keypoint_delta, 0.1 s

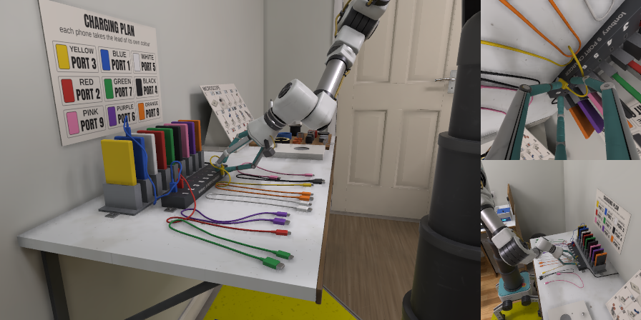R -47 251 883, -62 69 36, -72 -69 6, 30, tips 0 -4 201, 23 17 201, -28 15 200. Base. Camera 286, 0 25 97, 100 2 0

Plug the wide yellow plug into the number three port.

R481490506518510497519523500t500500496i500499499m500500500 B500500500
